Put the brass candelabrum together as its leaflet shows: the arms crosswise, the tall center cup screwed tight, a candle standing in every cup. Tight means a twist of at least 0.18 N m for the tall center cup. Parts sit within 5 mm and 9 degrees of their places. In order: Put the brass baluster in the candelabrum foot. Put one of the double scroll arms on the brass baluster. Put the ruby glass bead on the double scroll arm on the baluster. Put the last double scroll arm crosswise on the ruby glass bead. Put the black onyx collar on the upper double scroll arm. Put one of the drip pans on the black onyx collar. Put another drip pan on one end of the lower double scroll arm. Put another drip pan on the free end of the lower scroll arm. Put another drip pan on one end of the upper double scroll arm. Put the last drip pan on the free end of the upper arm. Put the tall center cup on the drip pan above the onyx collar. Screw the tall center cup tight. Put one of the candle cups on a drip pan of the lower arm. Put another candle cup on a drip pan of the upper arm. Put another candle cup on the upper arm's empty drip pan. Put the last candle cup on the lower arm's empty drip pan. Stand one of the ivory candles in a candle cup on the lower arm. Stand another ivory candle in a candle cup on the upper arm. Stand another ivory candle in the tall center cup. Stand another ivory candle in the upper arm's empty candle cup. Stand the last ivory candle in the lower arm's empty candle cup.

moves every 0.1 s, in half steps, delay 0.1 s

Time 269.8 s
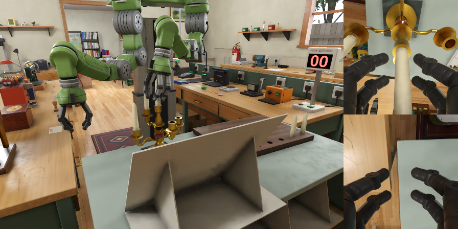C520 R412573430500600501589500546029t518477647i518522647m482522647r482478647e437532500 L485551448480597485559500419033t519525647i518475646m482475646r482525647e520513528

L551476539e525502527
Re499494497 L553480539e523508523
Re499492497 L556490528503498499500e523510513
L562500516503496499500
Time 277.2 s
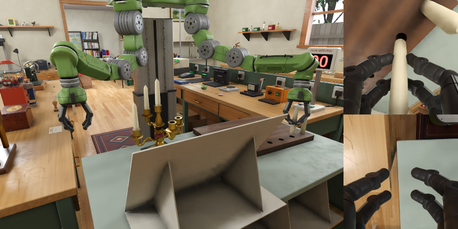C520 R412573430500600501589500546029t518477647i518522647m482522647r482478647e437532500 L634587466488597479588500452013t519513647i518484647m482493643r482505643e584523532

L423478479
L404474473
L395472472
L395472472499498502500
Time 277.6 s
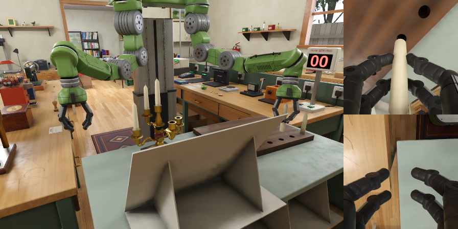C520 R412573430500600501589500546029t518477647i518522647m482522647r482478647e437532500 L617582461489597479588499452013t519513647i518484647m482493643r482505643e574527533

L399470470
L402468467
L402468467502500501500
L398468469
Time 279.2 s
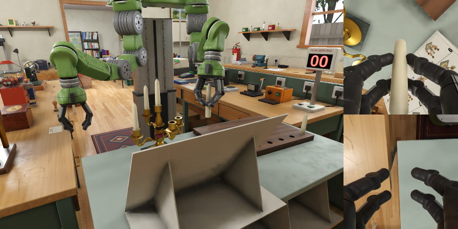C520 R412573430500600501589500546029t518477647i518522647m482522647r482478647e437532500 L530554433489597479589500455013t519513647i518484647m482493643r482505643e537516521

L395470469500498500500
L397472471
L408482476
L423496481
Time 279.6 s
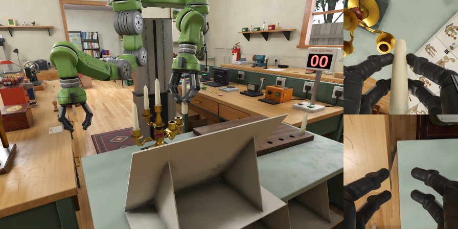C520 R412573430500600501589500546029t518477647i518522647m482522647r482478647e437532500 L508547426490597479590500456013t519513647i518484647m482493643r482505643e527507514

L454518490
L481532496
L496528502
hold
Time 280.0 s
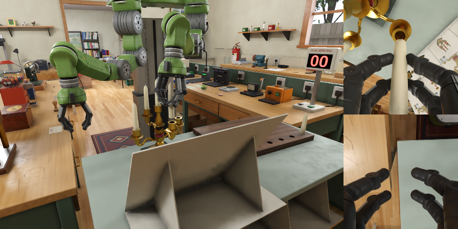C520 R412573430500600501589500546029t518477647i518522647m482522647r482478647e437532500 L499551423490597479590500456013t519513647i518484647m482493643r482505643e521506511

hold
hold
hold
hold
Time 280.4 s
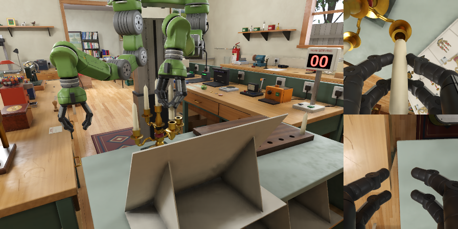C520 R412573430500600501589500546029t518477647i518522647m482522647r482478647e437532500 L499552423489597479590500455013t519513647i518484647m482493643r482505643e521507511

hold
hold
hold
L503506509
L504512515
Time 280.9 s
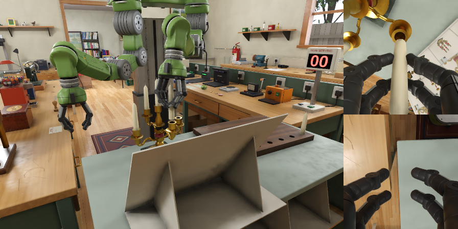C520 R412573430500600501589500546029t518477647i518522647m482522647r482478647e437532500 L499552423489597479590500455013t519513647i518484647m482493643r482505643e521507511

L504516512
L503516507
L502518504
L501516503
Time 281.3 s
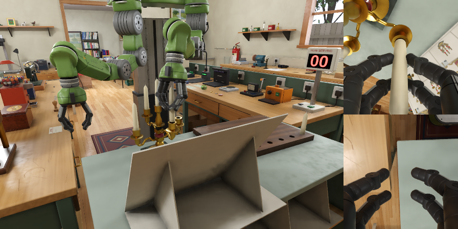C520 R412573430500600501589500546029t518477647i518522647m482522647r482478647e437532500 L499555425489597479590500455013t519513647i518484647m482493643r482505643e522509513

hold
L501502503
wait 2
L501512503
L501522503
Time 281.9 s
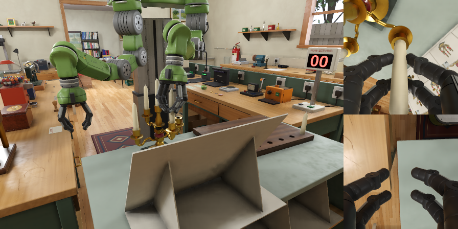C520 R412573430500600501589500546029t518477647i518522647m482522647r482478647e437532500 L499557425489597479590500456013t519513647i518484647m482493643r482505643e522510513

L502526504
L502520504t500492497i500512495m500505498r500495498
L502512504t500497499i500504499m500502500r500498500
Lt500501500i500499500m500499500r500501500
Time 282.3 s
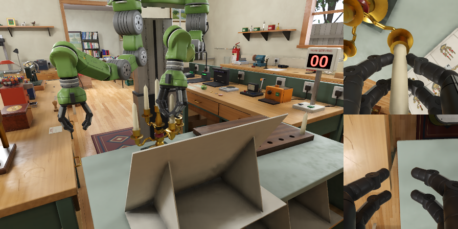C520 R412573430500600501589500546029t518477647i518522647m482522647r482478647e437532500 L499561425489597479590500455013t519513647i518484647m482493643r482505643e522512513

Lt500501500i500499500m500499500r500501500
Lt500502500i500498500m500498500r500502500
Lt500502500i500498500m500498500r500503500
Lt500506500i500495500m500493501r500507501
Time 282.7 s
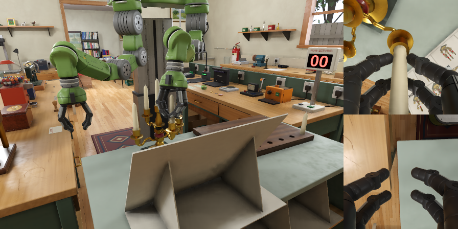C520 R412573430500600501589500546029t518477647i518522647m482522647r482478647e437532500 L500561425489597479590500455017t519515647i518482647m482492644r482507644e522513513

Lt500510500i500491500m500487502r500514502
Li500494500m500487502r500514502
Li500497500r500511502
Lm500495501
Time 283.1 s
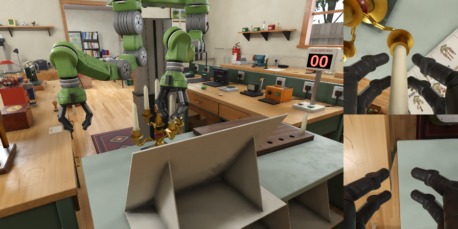C520 R412573430500600501589500546029t518477647i518522647m482522647r482478647e437532500 L500562425489597479590500455033t519524647i518475647m482481646r482519645e522513513

Lm500497501
hold
Lr500501500
Lm500499500
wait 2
L506496516
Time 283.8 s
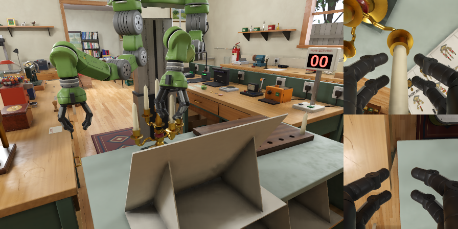C520 R412573430500600501589500546029t518477647i518522647m482522647r482478647e437532500 L499561425489597479590500455035t519525647i518474647m482475647r482525647e522513513

L514492529
L521486543
L526482554
L529478561500500500500
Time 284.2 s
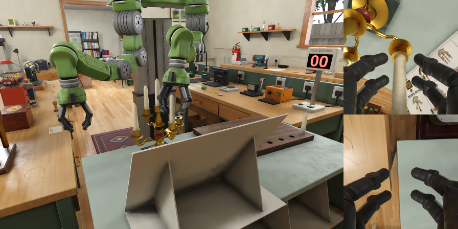C520 R412573430500600501589499546029t518477647i518522647m482522647r482478647e437532500 L502559431489597478590500455035t519525647i518474647m482475647r482525647e524515518

L532478560
L541484543502498501500
L555490523503494499500
L577490519503492499500
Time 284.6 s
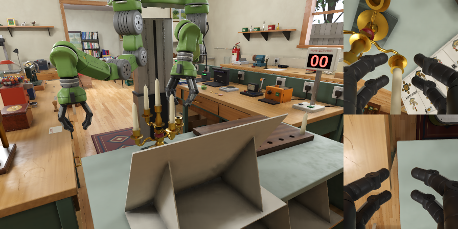C520 R412573430500600501589500546029t518477647i518522647m482522647r482478647e437532500 L510555441489597477590500457035t519525647i518474647m482475647r482525647e527518528

L598486523500490500500
L609482528500488500500
L611482529501488498500
L610488531501488498500
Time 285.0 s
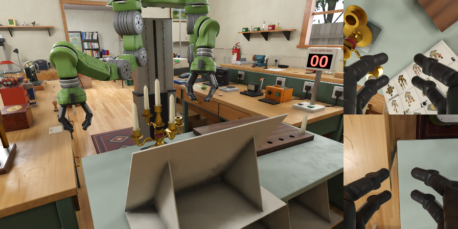C520 R412573430500600501589500546029t518477647i518522647m482522647r482478647e437532500 L531551445491597477593500464035t519525647i518474647m482475647r482525647e535518532

L606492529500488500500
L606496526500488500500
L604498525501488498500
L608504526501486498500
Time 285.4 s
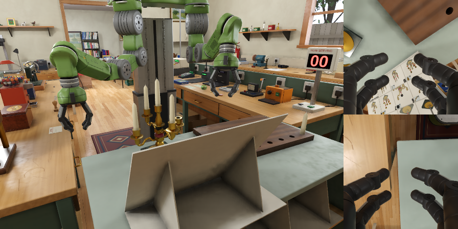C520 R412573430500600501589500546029t518477647i518522647m482522647r482478647e437532500 L554549451493597476596500472035t519525647i518474647m482475647r482525647e543517536

L608506526501486498500
L608508526500488500500
L608512526500488500500
L607514527501488498500
